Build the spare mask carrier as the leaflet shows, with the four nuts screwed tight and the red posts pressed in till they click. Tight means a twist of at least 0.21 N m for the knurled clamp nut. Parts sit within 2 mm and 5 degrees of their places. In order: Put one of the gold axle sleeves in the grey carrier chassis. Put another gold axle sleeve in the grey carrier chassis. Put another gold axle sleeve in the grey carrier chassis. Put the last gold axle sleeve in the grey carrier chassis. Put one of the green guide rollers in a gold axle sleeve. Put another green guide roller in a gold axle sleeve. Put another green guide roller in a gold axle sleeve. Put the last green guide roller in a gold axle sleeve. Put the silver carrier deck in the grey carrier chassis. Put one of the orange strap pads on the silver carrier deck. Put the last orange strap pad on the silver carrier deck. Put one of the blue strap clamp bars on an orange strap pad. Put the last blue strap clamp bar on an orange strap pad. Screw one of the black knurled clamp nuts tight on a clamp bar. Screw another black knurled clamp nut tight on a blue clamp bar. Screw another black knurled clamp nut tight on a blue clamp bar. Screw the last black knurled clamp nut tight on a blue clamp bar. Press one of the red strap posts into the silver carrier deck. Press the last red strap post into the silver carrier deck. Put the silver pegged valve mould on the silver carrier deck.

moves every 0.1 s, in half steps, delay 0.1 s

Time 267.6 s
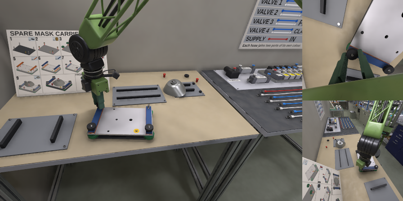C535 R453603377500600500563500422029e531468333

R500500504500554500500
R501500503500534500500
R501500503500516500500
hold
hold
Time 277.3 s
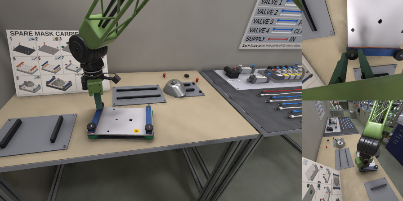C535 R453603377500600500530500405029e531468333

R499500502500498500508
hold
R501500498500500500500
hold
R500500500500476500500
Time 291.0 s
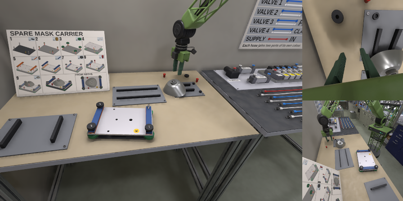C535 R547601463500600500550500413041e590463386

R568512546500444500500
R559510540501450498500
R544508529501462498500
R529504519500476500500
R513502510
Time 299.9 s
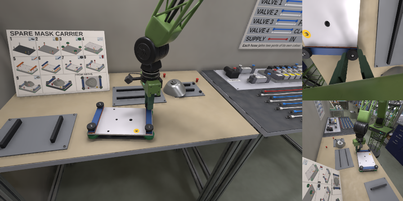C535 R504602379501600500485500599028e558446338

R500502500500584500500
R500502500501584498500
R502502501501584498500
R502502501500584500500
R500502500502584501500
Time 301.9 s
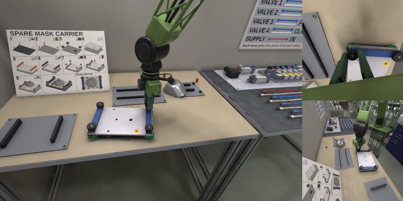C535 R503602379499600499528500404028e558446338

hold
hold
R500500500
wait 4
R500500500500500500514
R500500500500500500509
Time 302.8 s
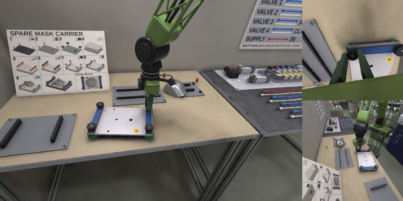C535 R503602379499600499519500402028e558446338

hold
hold
R500500500500482500500
R500502500500452500500
R502502501500428500500
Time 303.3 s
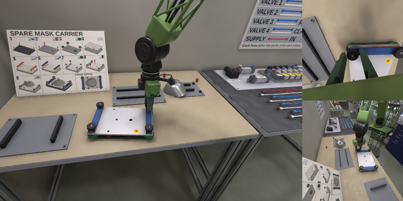C535 R503602379499600499529500404037e558446338

R502502501500420500500
R500500500500418500500
R500500500500418500500
R501500498500418500500
R501500498500418500500
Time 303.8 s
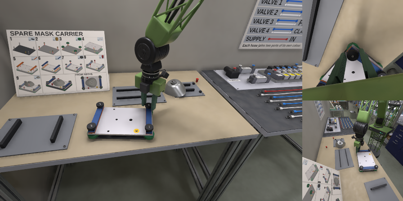C535 R504603379500600499591500458037e558446339

R500500500500418500500
R500500500500416500500
R500500500500416500500
R500500500500418500500
R502500501500418500500
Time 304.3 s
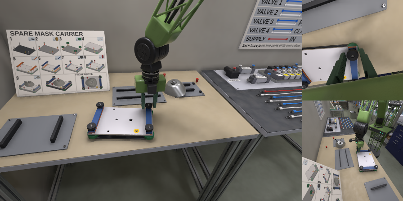C535 R503603378500600499596500527037e558446338

R502500501501418498500
R500500500501418498500
R500500500500418500500
R502500501498418499500
R500500500498418499500
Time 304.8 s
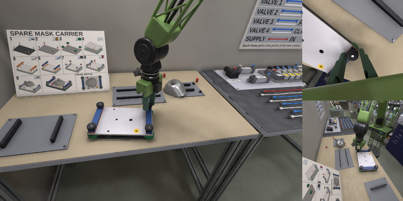C535 R504603379501600500549499587037e558446338

R497500501500418500500
R499500502500418500500
R502500501500420500500
R500500500500420500500
R500498500500420500500
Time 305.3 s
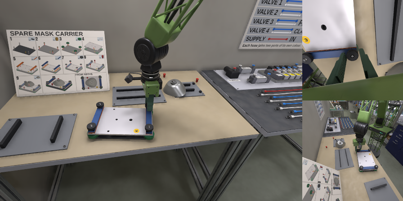C535 R504603379501600501475500597037e558446338

R500500500500420500500
R500502500500420500500
R500500500500422500500
R499500502500422500500
R499500502500420500500
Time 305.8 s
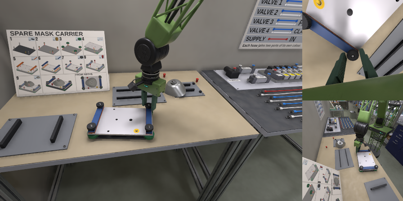C535 R504603379501600501415500553037e558446338

R500500500500420500500
R500500500498420499500
R500500500498420499500
R497500501500422500500
R498500499499438502500
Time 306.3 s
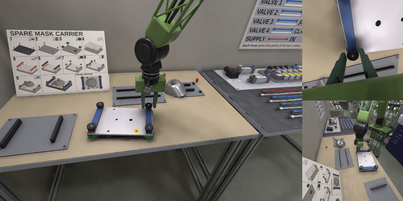C535 R504603379500600501402500480037e558446338

R500500500500458500463
R502500501500478500500
hold
hold
hold
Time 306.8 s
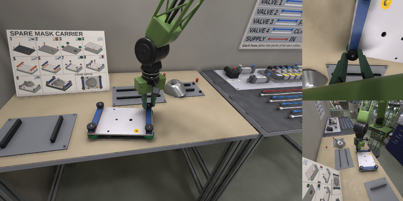C535 R503603379500600501411500454028e558446338

R500500500500524500500
R500500500500558500500
R502500501500576500500
R502500501500580500500
R502500501500580500500
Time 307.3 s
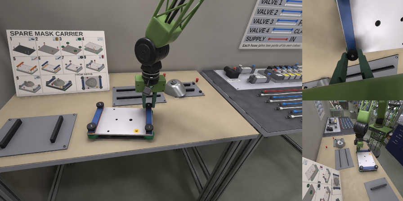C535 R503603379500600501400500495028e558446338

R500500500500580500500
R500500500500580500500
R500498500500580500500
R500498500500580500500
R500498500500580500500
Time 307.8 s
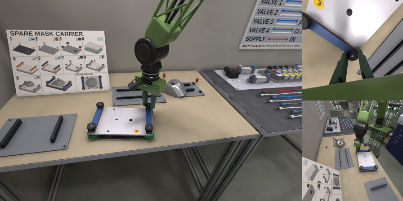C535 R504603379500600500429500571028e558446338

R500500500500580500500
R500500500501580498500
R500500500501578498500
R500500500500580500500
R500500500500582500500
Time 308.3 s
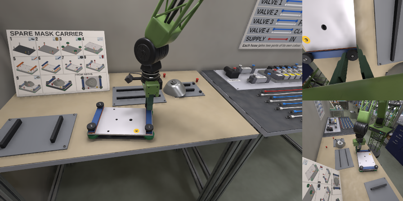C535 R504603379501600500489500599028e558446338

R500500500500582500500
R500500500500582500500
R500500500501582498500
R500500500501582498500
R500500500501584498500
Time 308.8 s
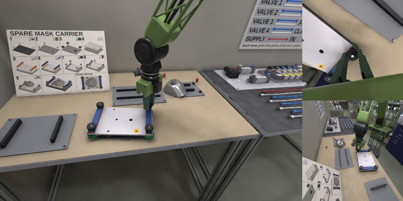C535 R504603378501600499562500578028e558446338

R500500500503584499500
R499498502503582499500
R499498502501582498500
R499500502501582498500
R499500502501582498500
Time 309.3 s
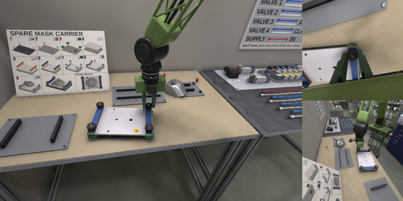C535 R503603378500600499600500503028e558446339

R499500502501582498500
R499500502501582498500
R501500503501584498500
R501500503501584498500
R501500503501582498500
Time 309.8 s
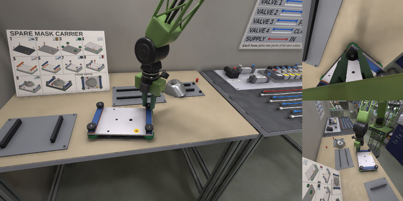C535 R503603378500600499578500437028e558446339

R502500501501580498500
R502500501501576498500
R502500501501558498500
R502500501501538498500
R502498501501518498500
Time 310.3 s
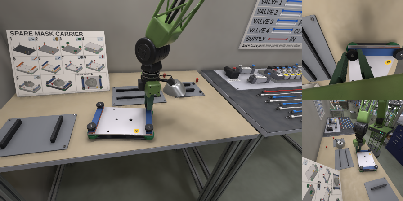C535 R503603379499600499524500403028e558446339

hold
hold
R502498501501500498515
R502498501501500498509
hold
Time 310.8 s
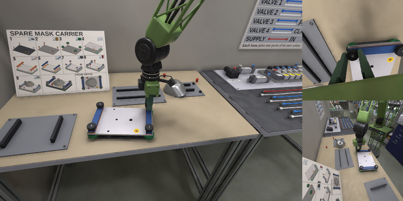C535 R503603379499600500518500402034e558446339

hold
R500502500498496499500
R500502500498468499500
R500500500500438500500
R501498498500424500500
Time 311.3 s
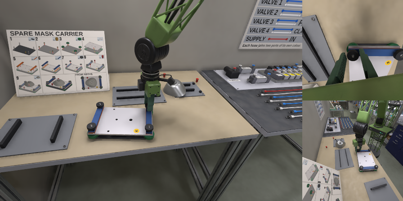C535 R503603379500600499534499406037e558446339

R501500498500418500500
R500502500500418500500
R500500500500418500500
R500498500500418500500
R500500500500418500500
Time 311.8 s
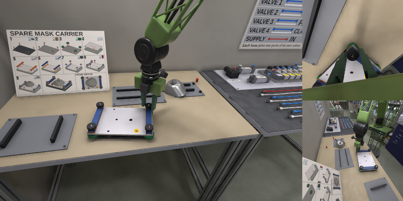C535 R503603379500600499590499456037e558446339

R502500501498416499500
R502500501498416499500
R500500500500418500500
R501500498500418500500
R500500500500418500500
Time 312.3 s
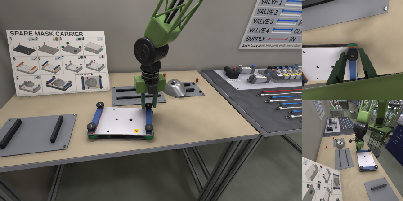C535 R504603378501600500594499533037e558446338

R500500500500418500500
R500500500500418500500
R502500501500416500500
R501500503500416500500
R500500500498418499500
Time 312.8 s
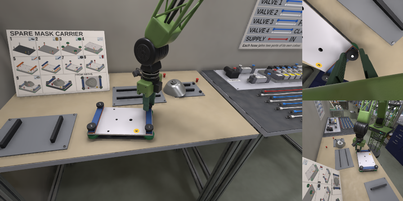C535 R504603379501600500543499590037e558446338

R500500500498420499500
R500500500500420500500
R500500500500420500500
R500500500500420500500
R499500502500420500500
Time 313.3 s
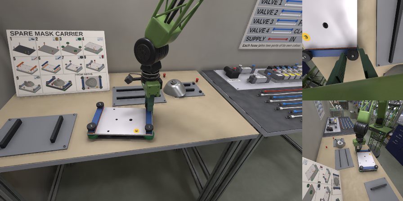C535 R504603379501600501469500595037e558446338

R499500502500420500500
R500500500500420500500
R500500500500422500500
R500500500500422500500
R499500502500420500500
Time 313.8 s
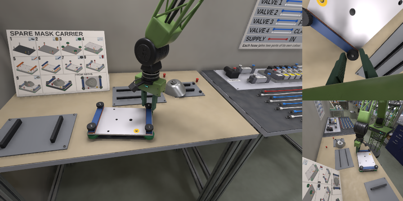C535 R504603379500600501412500548037e558446338

R500500500500420500500
R498500499500420500500
R498500499500420500500
R500500500500426500500
R500500500500446500500
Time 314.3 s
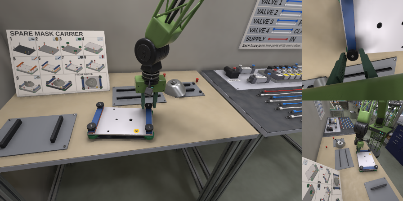C535 R503603379500600501403500475037e558446338

R499500502500468500463
R499500502498484499500
R500500500
hold
hold
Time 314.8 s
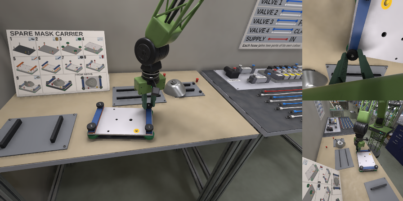C535 R503603379500600500411500454028e558446338

hold
R500500500500508500500
R502500501500538500500
R502500501502566501500
R502500501502578501500
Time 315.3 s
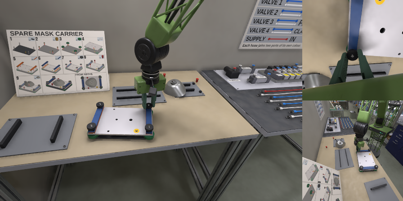C535 R503603379500600500404500472028e558446338

R500500500500580500500
R500500500500580500500
R500500500500580500500
R500500500500580500500
R500500500500580500500
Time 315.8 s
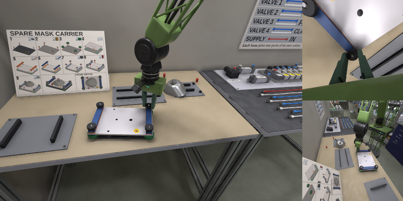C535 R504603379500600501411500545028e558446338

R500500500500580500500
R500500500500580500500
R500500500500580500500
R500500500500580500500
R500500500501580498500
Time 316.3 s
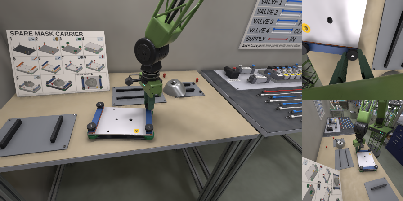C535 R504603379501600500466500594028e558446338

R500500500501580498500
R500500500500582500500
R500500500502582501500
R500500500502582501500
R500500500500582500500
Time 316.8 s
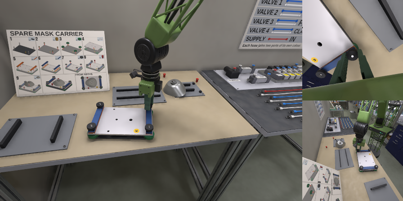C535 R504603378501600500541500591028e558446338

R500500500501584498500
R500500500501584498500
R500500500501582498500
R499500502501582498500
R499500502501582498500
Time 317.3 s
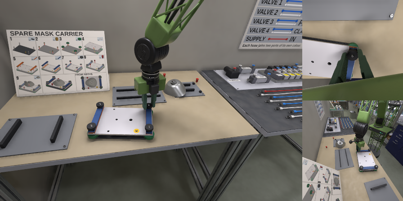C535 R504603378500600499594500535028e558446339

R499500502501582498500
R499500502501582498500
R499500502501582498500
R499500502501584498500
R501500503501584498500
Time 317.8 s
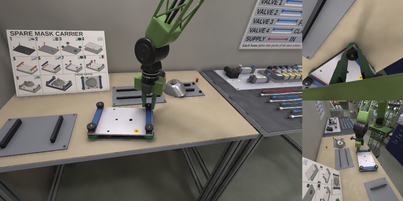C535 R503603378500600499591500459028e558446339

R501500503501582498500
R501500503501580498500
R502500501501580498500
R502500501501572498500
R502500501500550500500
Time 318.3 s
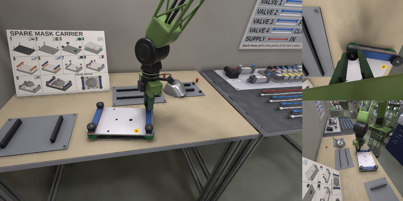C535 R503603378499600499537500407028e558446339

R502500501500528500500
R502500501501512498500
hold
hold
R502500501500500500515
R502500501500500500509
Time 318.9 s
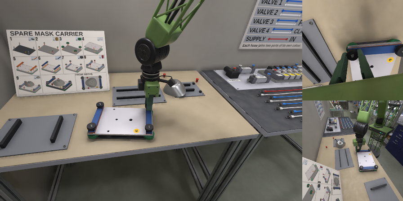C535 R503603379499600500518500402028e558446339

hold
hold
R500500500501496498500
R500500500500472500500
R500500500498440499500
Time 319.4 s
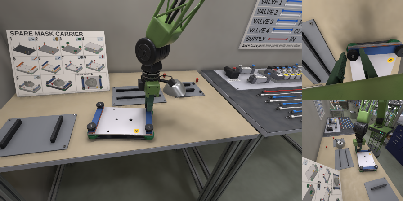C535 R503603379500600500522500402037e558446339

R500500500500424500500
R500500500500420500500
R501500498500418500500
R500500500500418500500
R501500498500418500500
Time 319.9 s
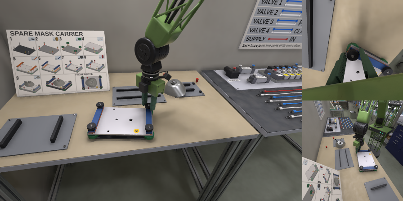C535 R503603379500600499576500435037e558446339

R502500501500416500500
R500500500500416500500
R500500500500418500500
R501500498500418500500
R502500501498418499500
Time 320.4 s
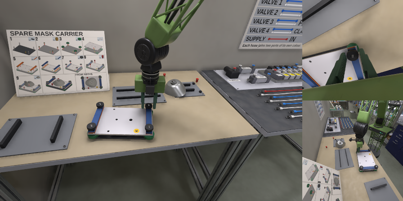C535 R503603378500600499600500508037e558446339

R500500500498418499500
R500500500500418500500
R500500500502418501500
R502500501500418500500
R502500501500416500500
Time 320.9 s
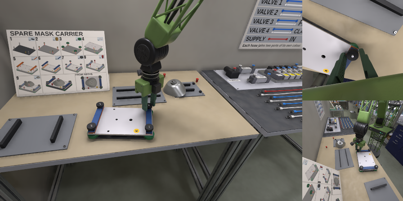C535 R504603378501600500565500576037e557446338

R499500502500416500500
R500500500500418500500
R500500500500420500500
R500500500500420500500
R499500502500420500500
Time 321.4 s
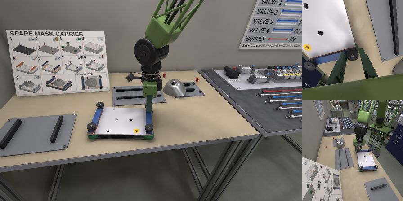C535 R504603379501600500492500600037e558446338

R499500502500420500500
R500500500500422500500
R500500500500422500500
R500500500500420500500
R500500500500420500500
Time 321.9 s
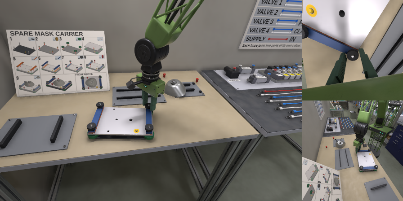C535 R504603379500600501426500567037e558446338

R499500502500420500500
R499500502500420500500
R500500500500422500500
R498500499500422500500
R498500499500424500500
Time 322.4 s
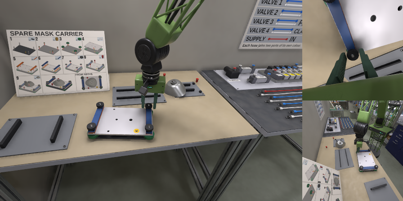C535 R504603379500600501400500498037e558446338

R500500500500442500500
R500500500500464500463
R500500500500484500500
hold
hold
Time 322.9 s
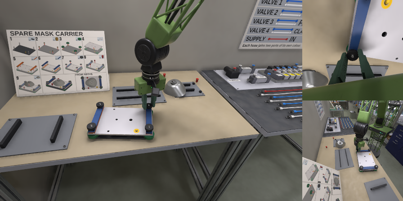C535 R503603379500600501411500454029e558446338

hold
hold
R500498500500506500500
R500498500500534500500
R502498501500564500500
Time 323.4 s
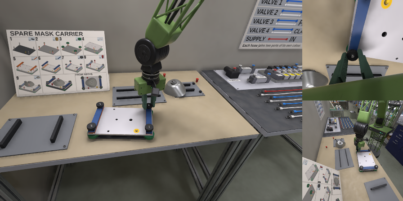C535 R503603379500600501410500456028e558446338

R502498501500576500500
R502498501500578500500
R500498500500580500500
R500498500500580500500
R500498500500580500500
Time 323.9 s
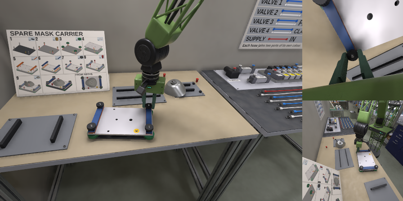C535 R504603379500600501403500522028e558446338

R502498501500580500500
R502498501500580500500
R500498500500580500500
R500498500500580500500
R500498500500580500500
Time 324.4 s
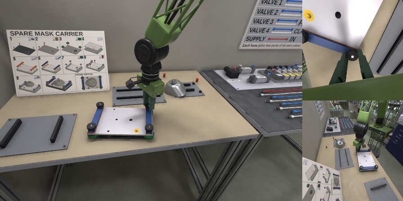C535 R504603379501600500445500583028e557446338

R500498500501580498500
R500498500501580498500
R500498500500580500500
R500498500502582501500
R500498500502584501500
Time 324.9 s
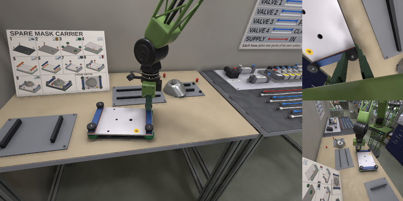C535 R504603379501600500525500597028e557446339

R500498500500582500500
R500498500501582498500
R500498500501584498500
R500498500501584498500
R500498500501582498500
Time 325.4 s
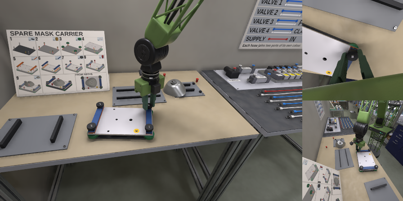C535 R504604378501600499582500557028e557446339

R500498500501582498500
R500498500501582498500
R500498500501582498500
R500498500501582498500
R500498500501582498500
